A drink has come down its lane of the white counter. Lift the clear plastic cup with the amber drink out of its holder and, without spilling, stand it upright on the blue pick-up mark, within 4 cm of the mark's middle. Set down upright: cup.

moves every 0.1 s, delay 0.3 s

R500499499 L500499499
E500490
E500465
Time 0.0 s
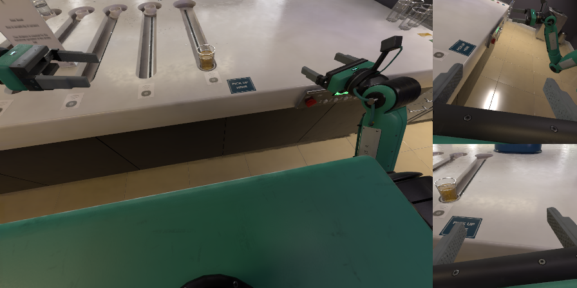C561 R583574365473521594593481531110e618634255 L424554328594522526530487405110e334576236 E489561

E500436
E500418
E500422
E500447
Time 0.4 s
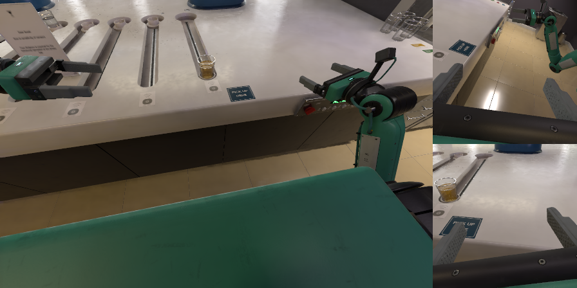C554 R583577363473521594593481531110e618636254 L424556326594522526529487405110e334578234 E489554

hold
hold
hold
hold
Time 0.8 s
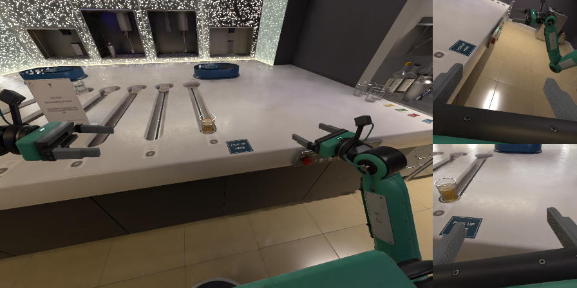C538 R583583361473521594593481531110e618642252 L424562324594522526529487405110e334584232 E489538

hold
hold
R496500502
R490500507499500500500
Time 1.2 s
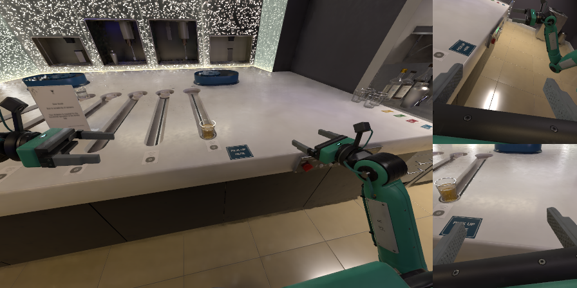C538 R583583361473521594593481531110e618642252 L424562324594522526529487405110e334585232 E489538

R479501515497500500500
R470502521496499499500
R462502526494499499500
R458502529493499499500
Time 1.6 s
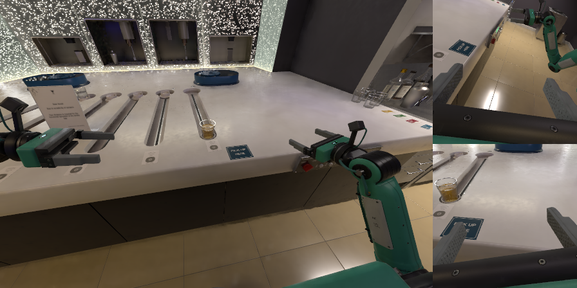C538 R578583365473523593593482532110e617641258 L424562324594522526529487405110e334585232 E489538

R456502530493499499500
R456503529492498499500
R455503529491498499500
R455503529491499499500
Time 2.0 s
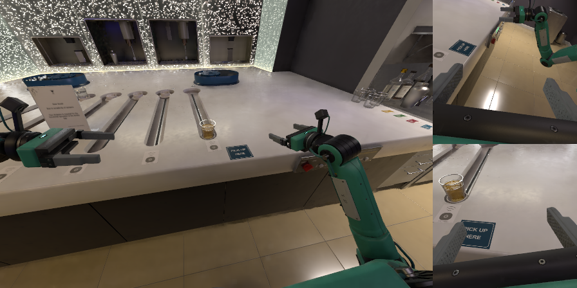C538 R561585378472532591593484534110e614637279 L424562324594522526529486405110e334585232 E489538

R455502529491499500500
R455503528490498500500
R455503528490498499500
R455504529491499499500e456485536
